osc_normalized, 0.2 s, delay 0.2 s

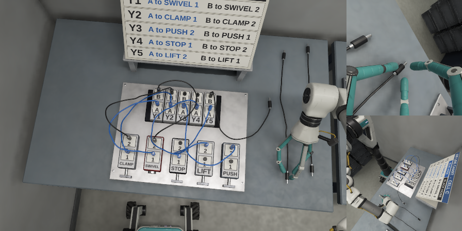R 383 -456 33, -70 8 -71, -25 90 35, 26, tips 0 -19 200, 17 9 200, -16 10 200. Base. Camera 310 -67 1083, 24 1 -97, 2 -100 -1

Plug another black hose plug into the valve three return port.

[-0.013, -0.005, -0.038, 0.000, -0.010, -0.026, 0.73, 0.000, 0.000, 0.000, 0.000, 0.006, 0.000, 0.000, 0.000, 0.000, 0.000, 0.000, 0.000]
